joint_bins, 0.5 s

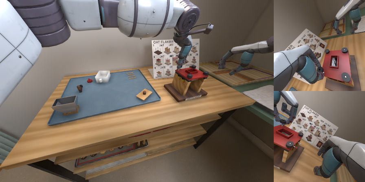R joints 138 89 -87 100 90 -62 7, 704 -590 166, 11 5 -99, 99 11 11, 45, tips 22 25 153, 29 90 155, 6 91 154. L joints 147 2 -98 79 89 -57 41, 761 -324 185, 0 0 -100, -74 67 0, 9, tips 22 -37 153, 23 -77 155, 9 -56 78. Torso joints 279. Camera 264 -9 399, 78 -8 -62, -11 -99 0

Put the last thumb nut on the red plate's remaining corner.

128 128 128 128 128 128 128 97 128 128 128 128 128 128 128 128 128 128 129 127 129 128 129 129 0 128 128 128 128 128 128 128 128 128 128
